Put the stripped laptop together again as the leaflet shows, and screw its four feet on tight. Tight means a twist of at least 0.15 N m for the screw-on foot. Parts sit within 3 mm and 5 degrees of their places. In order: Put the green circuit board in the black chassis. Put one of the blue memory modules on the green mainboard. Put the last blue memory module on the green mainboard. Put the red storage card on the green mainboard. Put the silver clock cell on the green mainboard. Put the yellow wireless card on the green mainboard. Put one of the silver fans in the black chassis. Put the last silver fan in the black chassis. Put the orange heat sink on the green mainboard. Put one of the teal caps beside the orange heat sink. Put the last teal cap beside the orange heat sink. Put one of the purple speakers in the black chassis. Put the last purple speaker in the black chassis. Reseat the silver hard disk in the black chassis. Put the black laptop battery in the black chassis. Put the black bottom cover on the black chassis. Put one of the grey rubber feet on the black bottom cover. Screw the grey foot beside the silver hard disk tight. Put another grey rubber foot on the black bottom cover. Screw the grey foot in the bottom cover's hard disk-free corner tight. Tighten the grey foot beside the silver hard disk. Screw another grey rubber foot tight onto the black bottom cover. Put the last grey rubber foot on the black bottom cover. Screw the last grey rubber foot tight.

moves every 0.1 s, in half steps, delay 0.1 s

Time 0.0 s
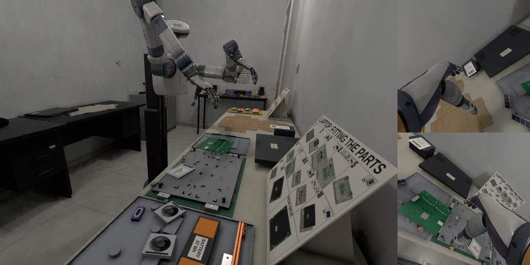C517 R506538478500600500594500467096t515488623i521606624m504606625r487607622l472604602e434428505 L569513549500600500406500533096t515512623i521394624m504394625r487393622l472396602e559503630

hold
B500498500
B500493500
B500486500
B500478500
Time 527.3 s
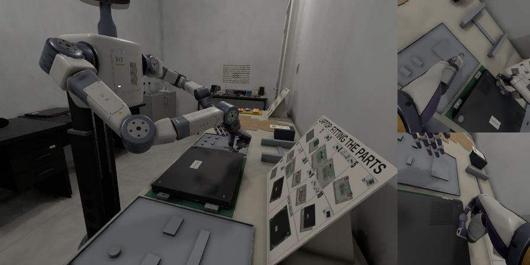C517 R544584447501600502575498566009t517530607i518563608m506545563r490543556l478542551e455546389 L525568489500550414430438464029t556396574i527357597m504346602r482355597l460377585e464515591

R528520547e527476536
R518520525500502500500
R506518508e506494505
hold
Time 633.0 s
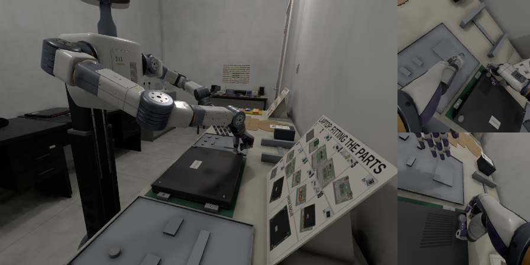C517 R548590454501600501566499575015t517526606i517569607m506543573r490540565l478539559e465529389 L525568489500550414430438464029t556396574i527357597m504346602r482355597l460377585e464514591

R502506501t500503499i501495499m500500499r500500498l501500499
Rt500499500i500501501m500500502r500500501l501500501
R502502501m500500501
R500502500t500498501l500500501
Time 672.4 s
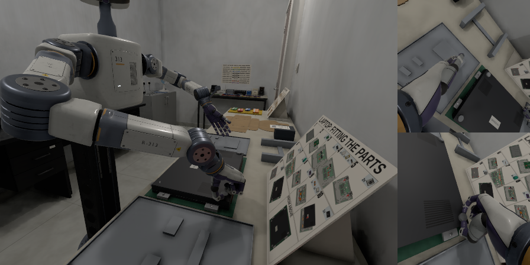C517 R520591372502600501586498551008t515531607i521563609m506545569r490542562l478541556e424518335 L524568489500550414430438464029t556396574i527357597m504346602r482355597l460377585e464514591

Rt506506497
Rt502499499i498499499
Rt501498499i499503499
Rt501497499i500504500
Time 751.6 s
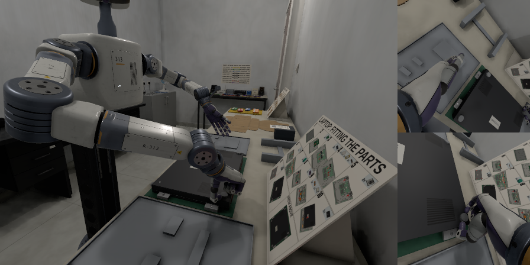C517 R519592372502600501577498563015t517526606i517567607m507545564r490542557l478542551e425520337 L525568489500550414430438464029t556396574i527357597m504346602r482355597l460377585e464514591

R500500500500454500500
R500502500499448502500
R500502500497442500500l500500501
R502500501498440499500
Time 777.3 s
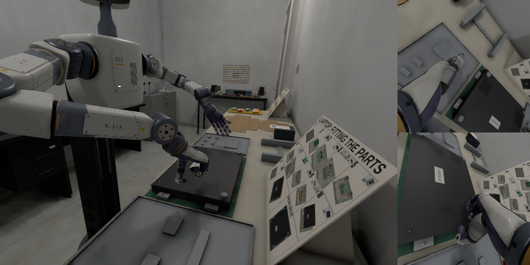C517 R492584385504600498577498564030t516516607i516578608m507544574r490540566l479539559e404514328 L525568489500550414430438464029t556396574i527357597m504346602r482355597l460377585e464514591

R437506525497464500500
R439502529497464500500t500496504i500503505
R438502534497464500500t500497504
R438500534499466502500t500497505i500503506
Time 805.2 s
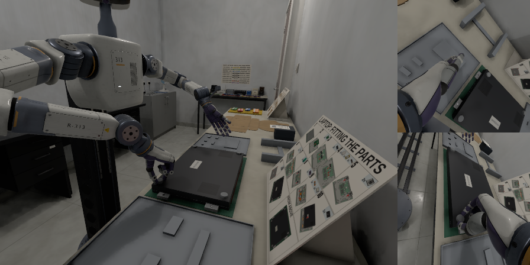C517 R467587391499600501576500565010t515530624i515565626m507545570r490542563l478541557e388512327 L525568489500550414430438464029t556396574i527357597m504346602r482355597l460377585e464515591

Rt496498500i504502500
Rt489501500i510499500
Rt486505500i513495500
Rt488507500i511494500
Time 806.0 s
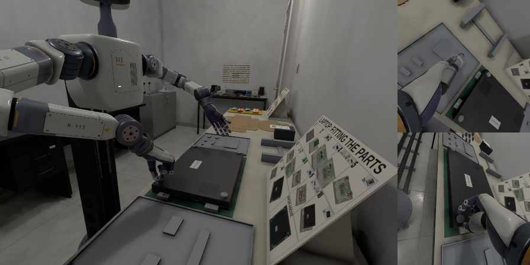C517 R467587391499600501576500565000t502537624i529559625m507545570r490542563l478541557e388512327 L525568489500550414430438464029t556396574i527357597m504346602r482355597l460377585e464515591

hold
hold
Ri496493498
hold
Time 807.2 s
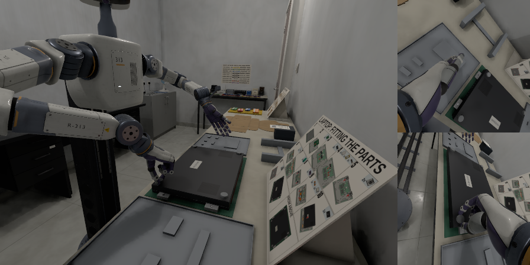C517 R467587391499600501576500565006t504533624i525563626m507545570r490542563l478541557e388512327 L525568489500550414430438464029t556396574i527357597m504346602r482355597l460377585e464515591

Rt497500500i503500500
Rt497502500i504498500
Rt497503500i503497500
Rt500504500i501496500
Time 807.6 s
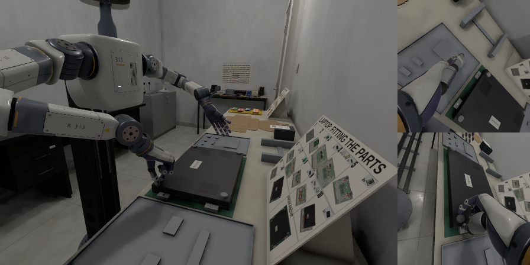C517 R467587391499600501576500565006t500533624i530563626m507545570r490542563l478541557e388512327 L525568489500550414430438464029t556396574i527357597m504346602r482355597l460377585e464515591

Rt504506500i497494499
Rt507509499i494491498
Rt508509499i494490497
Rt508505500i495493498
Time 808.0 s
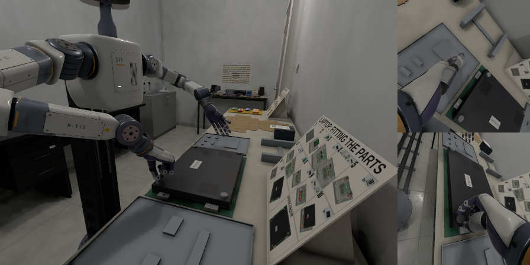C517 R467587391499600501576500565000t502538624i528559626m507545570r490542563l478541557e388512327 L525568489500550414430438464029t556396574i527357597m504346602r482355597l460377585e464515591

hold
Rt508505499
hold
hold
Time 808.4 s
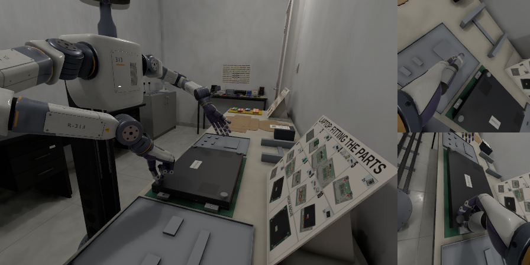C517 R467587391499600501576500565001t504536624i526560626m507545570r490542563l478541557e388512327 L525568489500550414430438464029t556396574i527357597m504346602r482355597l460377585e464515591

hold
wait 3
Rt503507499i498493498
Rt499501500i502498499
Rt496498499i504502499
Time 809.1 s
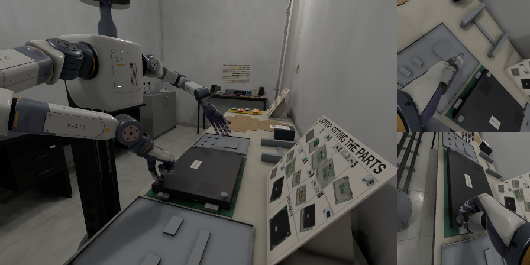C517 R467587391499600501576500565001t503536624i527560626m507545570r490542563l478541557e388512327 L525568489500550414430438464029t556396574i527357597m504346602r482355597l460377585e464515591

Rt498496499i502503499
Rt503494500i497505500
Rt509493500i491506500
R500500500t512494500i488505500
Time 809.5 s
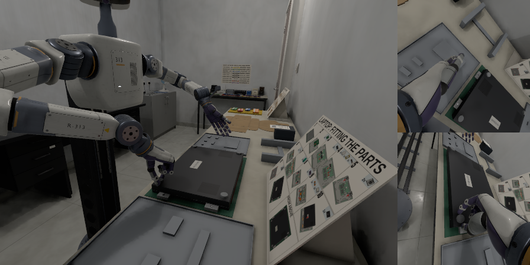C517 R467587391499600501576500565010t505530624i525565626m507545570r490542563l478541557e388512327 L525568489500550414430438464029t556396574i527357597m504346602r482355597l460377585e464515591

Rt499501500i501500500
Rt501499501i499500500m500499502r500499501
Rt504498501i495500500m499499504r500500502l500500501
Rm499499504r500500502l500500502
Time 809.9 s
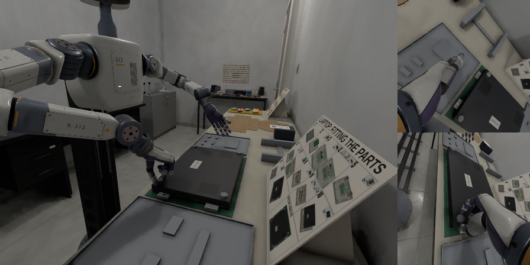C517 R467587391499600501576500565013t511528624i520567626m507544572r490541564l478541557e388512327 L525568489500550414430438464029t556396574i527357597m504346602r482355597l460377585e464515591

Rr500499503l501498503
R500500503t502499500
R499500504r500499501
hold
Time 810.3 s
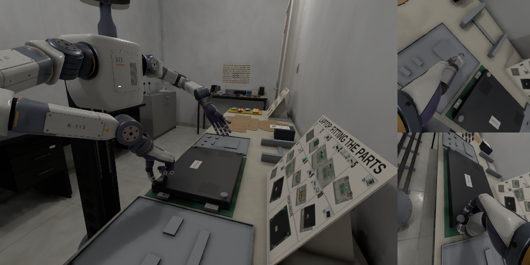C517 R467587391499600501576500565015t515526625i515568626m506544574r490540566l479539560e388512327 L525568489500550414430438464029t556396574i527357597m504346602r482355597l460377585e464515591

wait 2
Rt500506500i500494500
hold
Ri500494500
Rt500502499i500496499
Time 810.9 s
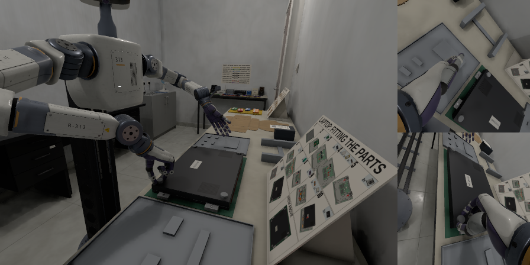C517 R467587391499600501576500565010t515529625i515564626m506544574r490540566l479539560e388512327 L525568489500550414430438464029t556396574i527357597m504346602r482355597l460377585e464515591

Rt500506498i501492498m500500498r500500498l500501498
Rt501509497i502490497m500500497r500500497l500500497
Rm500500497r500500497l501500497
Rt500510498i501490497m500500497r500500497l501500497
Rm500500497r500500497
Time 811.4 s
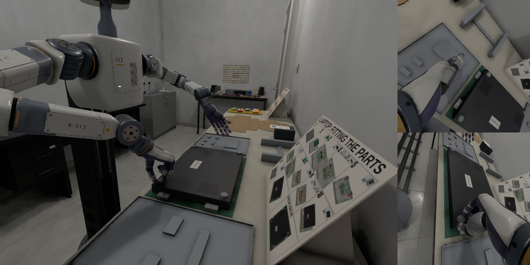C517 R467587391499600501576500565009t515530624i516563626m506544571r490540563l480539556e388512327 L525568489500550414430438464029t556396574i527357597m504346602r482355597l460377585e464515591

Rm500500497r500500497l500500498
Rm500500497r500500497l500500498
hold
Rm500500497r500501497l500501498
hold
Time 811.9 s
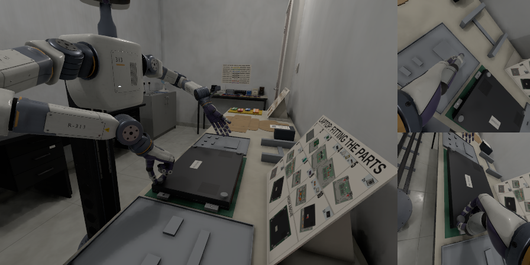C517 R467587391499600501576500565009t515530625i515563626m506544567r491540559l479539553e388512327 L525568489500550414430438464029t556396574i527357597m504346602r482355597l460377585e464515591

Rt501509497m500500497
Rm500500497r499501499l500501499
hold
hold
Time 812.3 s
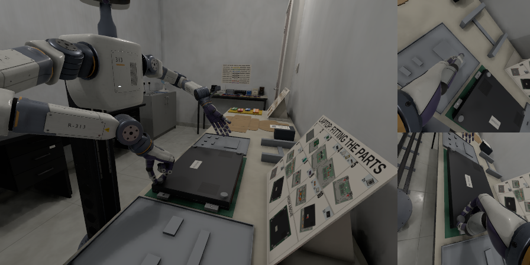C517 R467587391499600501576500565009t515530624i515563626m506544563r490542557l479541552e388512327 L525568489500550414430438464029t556396574i527357597m504346602r482355597l460377585e464515591

Rt501509498m500501500r500501499l500501499
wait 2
Rt501505499i501495499m500499501r500499501l500499501
Rt500496500i500504500m500499502r500499502l500499502
Rt498495500i501505500m500499503r500499503l501499503
Rt494497500i506503500m500500503r500500503
Rt489502500i511498500
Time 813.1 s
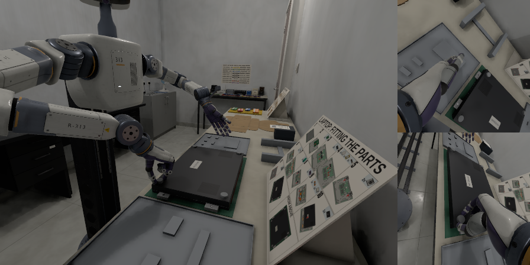C517 R467587391499600501576500565014t514526624i516567626m506544565r490541559l479541553e388512327 L525568489500550414430438464029t556396574i527357597m504346602r482355597l460377585e464515591

Rt487506500i513494500m500500502r500500502l500500501
Rt490508500i509493500l500500501
Rt497508499i502492499l500500501
Rt504509499i496491498m500500501r500500501
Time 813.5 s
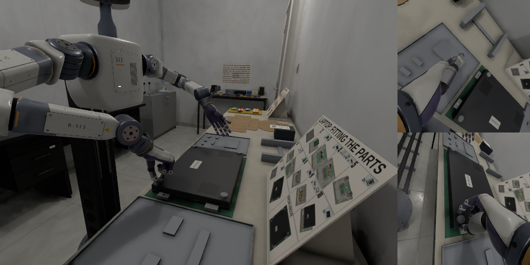C517 R467587391499600501576500565005t500532624i530561626m506544568r490541561l479541555e388512327 L525568489500550414430438464029t556396574i527357597m504346602r482355597l460377585e464515591

Rt508510499i494490497l500500501
Rt509506500i496493498m500500501
Ri496494498
Rt509505499i496494498r500500501
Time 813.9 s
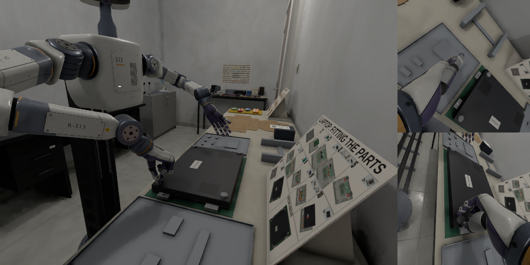C517 R467587391499600501576500565000t503535624i527557625m506544569r490541562l478540556e388512327 L525568489500550414430438464029t556396574i527357597m504346602r482355597l460377585e464515591

Rt510505499i495494498
Rt510505498i494494497m500500501
Rt511506498i494494497
Rt511507497i495493497
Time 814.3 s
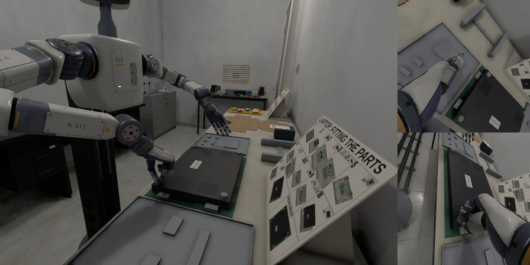C517 R467587391499600501576500565005t506532624i522560626m506544569r490541563l478541556e388512327 L525568489500550414430438464029t556396574i527357597m504346602r482355597l460377585e464515591

Rt510508497i496492497
Rl501500501
Rt504499500i498501500
Rt503496500i499504500
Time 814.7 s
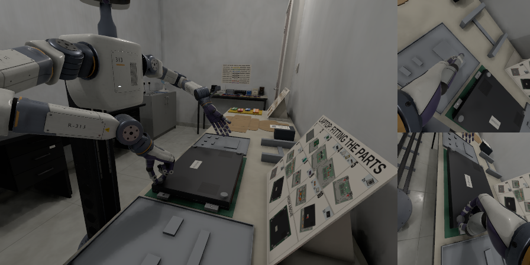C517 R467587391499600501576500565008t513530624i516563626m506544570r490541563l479540556e388512327 L525568489500550414430438464029t556396574i527357597m504346602r482355597l460377585e464515591

Rt501495500i499505500
Rt497497500i503503500
Rt491500500i509499500
Rt487505500i513495500
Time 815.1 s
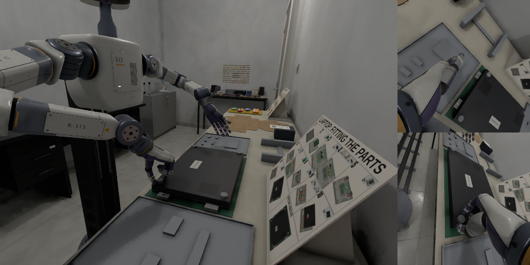C517 R467587391499600501576500565015t513526624i518567626m506544570r490541563l479540557e388512327 L525568489500550414430438464029t556396574i527357597m504346602r482355597l460377585e464515591

Rt488507500i512493500
Rt494508500i505493499
Rt502509500i498492499
Rt507510499i494490498
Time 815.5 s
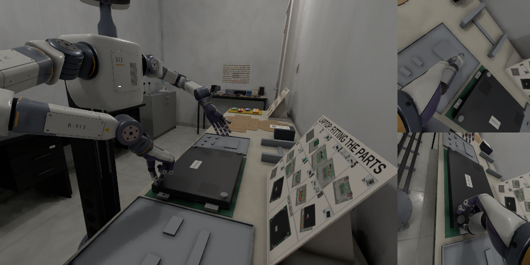C517 R467587391499600501576500565003t500533624i530559625m506544570r490541563l479540557e388512327 L525568489500550414430438464029t556396574i527357597m504346602r482355597l460377585e464515591

Rt509507500
Ri496494498
Rt509505500i496494498
Rt509505499i495495498
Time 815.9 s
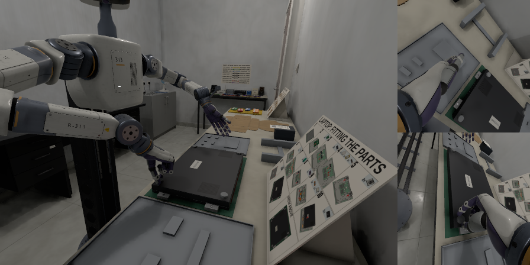C517 R467587391499600501576500565001t503535625i527557626m506544570r490541563l479540557e388512327 L525568489500550414430438464029t556396574i527357597m504346602r482355597l460377585e464515591

Rt510506498i495495497
Rt510507497i494494497
Rt510507497i494493497
Rt510508497i495492497
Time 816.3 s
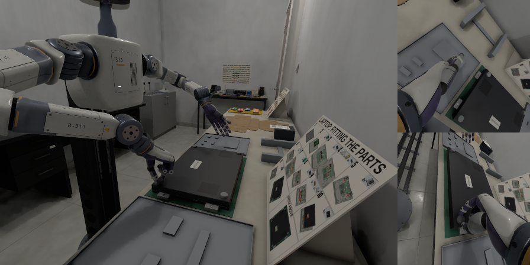C517 R467587391499600501576500565006t508532624i521561626m506544570r490541563l479540557e388512327 L525568489500550414430438464029t556396574i527357597m504346602r482355597l460377585e464515591

Ri497491497
Rt504500500i498501500
Rt502497500i499503500
Rt501495500i499505500
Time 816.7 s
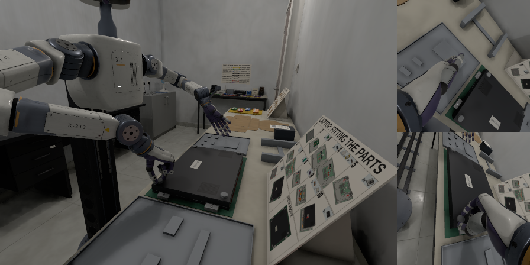C517 R467587391499600501576500565009t514529624i516564626m506544570r490541563l479540557e388512327 L525568489500550414430438464029t556396574i527357597m504346602r482355597l460377585e464515591

Rt499496500i501503500
Rt493499500i506501500
Rt488503500i512497500
Rt487507500i513494500
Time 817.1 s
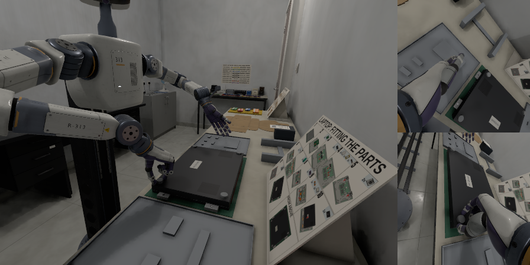C517 R467587391499600501576500565015t510526624i520567626m506544570r490541563l479540557e388512327 L525568489500550414430438464029t556396574i527357597m504346602r482355597l460377585e464515591

Rt492508500i508493500
Rt499509500i501492499
Rt506510499i496490498
Rt508510498i494490497
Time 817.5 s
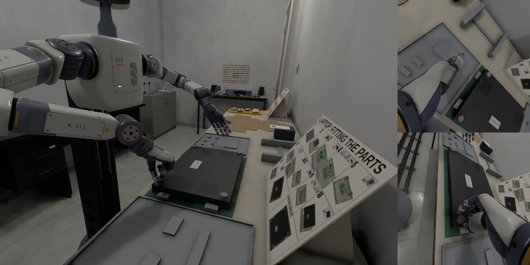C517 R467587391499600501576500565001t501535624i529558626m506544570r490541563l479540557e388512327 L525568489500550414430438464029t556396574i527357597m504346602r482355597l460377585e464515591

Rt508506499i495493498
Rt509505500i496494498
Ri495494498
Rt510505498i495494497
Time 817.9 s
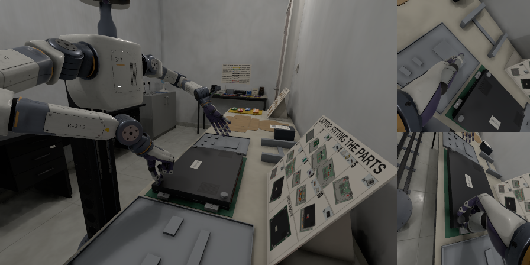C517 R467587391499600501576500565001t503535624i526558626m506544570r490541563l479540557e388512327 L525568489500550414430438464029t556396574i527357597m504346602r482355597l460377585e464515591

Rt511506498i495494497
Rt511507497i494493497
Rt510508497
Rt509509497i495492497
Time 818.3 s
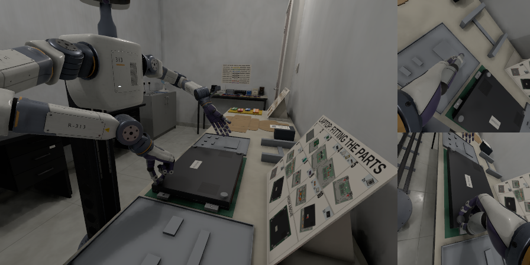C517 R467587391499600501576500565007t509531624i520562626m506544570r490541563l479540557e388512327 L525568489500550414430438464029t556396574i527357597m504346602r482355597l460377585e464515591

Rt508510497
Rt503499500i498502500
Rt501496500i499504500
Rt500496500i501504500
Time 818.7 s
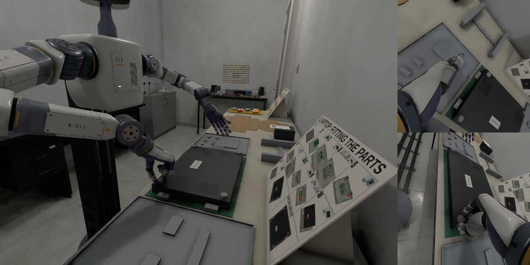C517 R467587391499600501576500565010t514529624i515564626m506544570r490541563l479540557e388512327 L525568489500550414430438464029t556396574i527357597m504346602r482355597l460377585e464515591

Rt496497500i505502500
Rt490501500i510499500
Rt486505500i512495500
Rt488507500i510494500
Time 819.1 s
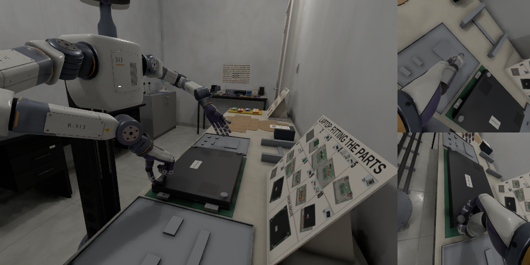C517 R467587391499600501576500565013t507526624i523566626m506544570r490541563l479540557e388512327 L525568489500550414430438464029t556396574i527357597m504346602r482355597l460377585e464515591

Rt496508500i504493499
Rt504510499i498491498
Rt508511499i494489498
Rt509506500i495493499
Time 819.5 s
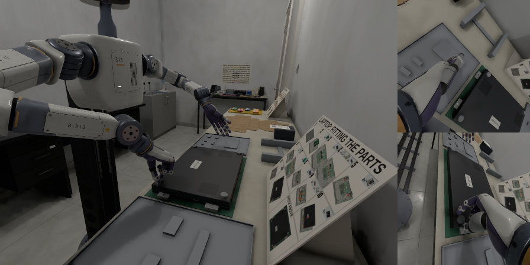C517 R467587391499600501576500565000t501536624i528557625m506544570r490541563l479540557e388512327 L525568489500550414430438464029t556396574i527357597m504346602r482355597l460377585e464515591

Ri496494498
Rt509505499i496494497
Rt509506498i495494497
Rt510506498i494494497
